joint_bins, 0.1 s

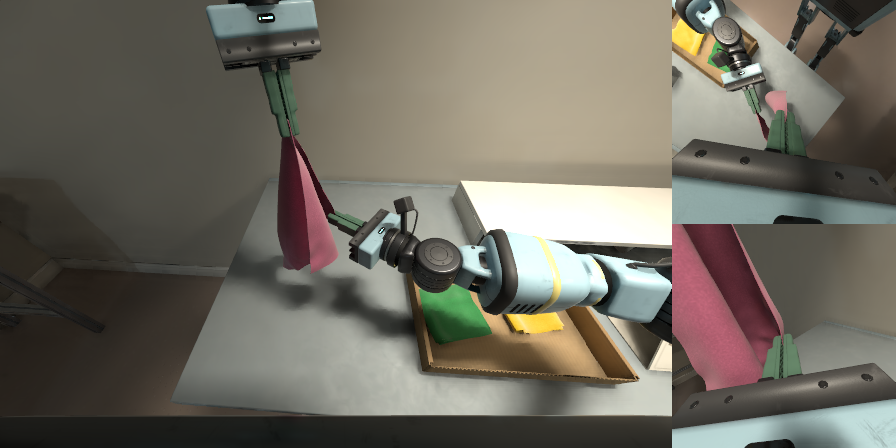R joints 89 42 -92 118 152 25 -82, 514 1 233, 61 79 -7, 79 -61 0, 2. L joints 151 11 -120 65 -26 99 67, 474 63 441, -33 -16 -93, -37 93 -3, 2. Torso joints 459. Base. Head 0 46. Camera 162 0 577, 70 0 -72, 0 -100 0

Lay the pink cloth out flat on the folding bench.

135 132 123 129 126 119 135 0 127 129 130 130 126 130 120 1 128 128 128 128 128 128
